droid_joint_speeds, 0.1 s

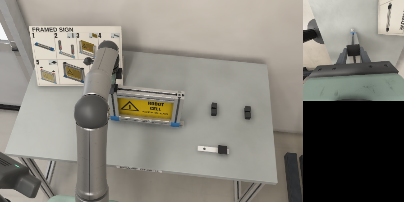R joints 1 24 4 94 -2 62 -86, 560 22 252, 0 0 -100, 100 0 0, 39. Torso joints 476. Camera -268 -197 1475, 54 4 -84, 10 -99 2

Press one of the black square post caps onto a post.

[0.01, -0.04, 0.00, -0.03, 0.00, 0.07, -0.01, 0.74, 0.000]
